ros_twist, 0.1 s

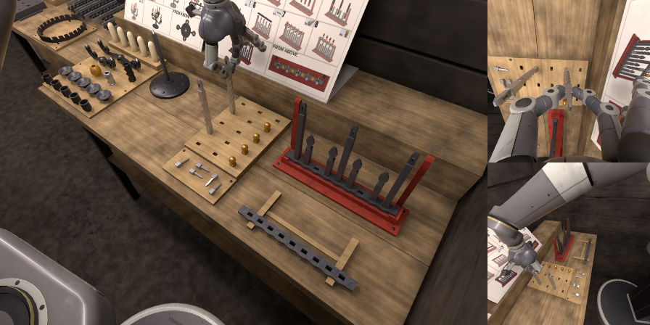R 755 90 187, 5 -1 -100, 98 -19 5, 7, tips 0 -17 175, 30 117 164, 0 14 177, -30 117 164. Base. Camera 170 -303 668, 52 33 -79, 47 -88 -6

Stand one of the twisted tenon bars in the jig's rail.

twist: {linear: {x: 0.001, y: 0.001, z: 0.153}, angular: {x: 0.00, y: 0.00, z: 0.00}}
gripper: {position: 0.000}
thumb: {thumb_x: 0.000, thumb_y: 0.000, thumb_z: 0.000}
index: {index_x: 0.000, index_y: -0.020, index_z: 0.012}
middle: {middle_x: 0.000, middle_y: 0.000, middle_z: 0.000}
ring: {ring_x: 0.000, ring_y: -0.020, ring_z: 0.012}
cmd_vel: {linear: {x: 0.000, y: 0.000}, angular: {z: 0.00}}
